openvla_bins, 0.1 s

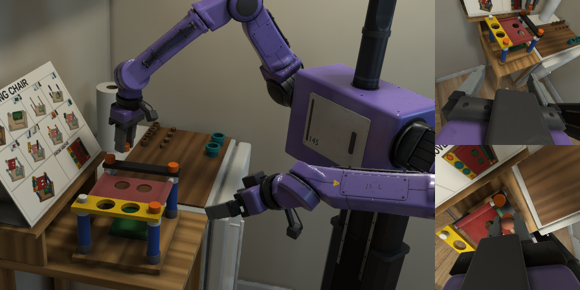R -256 0 1444, -18 85 49, 48 -36 80, 28. L 23 123 1108, -65 23 72, 66 -28 69, 94. Base. Camera 1735, 7 -90 -44

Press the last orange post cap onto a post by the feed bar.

122 135 113 128 124 126 0 128 128 128 128 128 128 255 128 128 128
